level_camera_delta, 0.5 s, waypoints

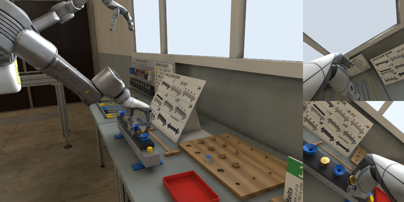R -59 318 815, -1 100 0, 93 0 38, 22, tips 14 24 134, 17 77 136, 7 47 80, -11 44 71. L -159 -91 1338, 0 100 0, -84 0 -54, 104, tips 9 10 133, 25 -112 135, 6 -113 135, -11 -113 131. Camera 415, -1 24 97, 100 5 0

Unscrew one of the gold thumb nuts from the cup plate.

R500499500499589500501t500500500i500500500m500500499r500500499 L500500500
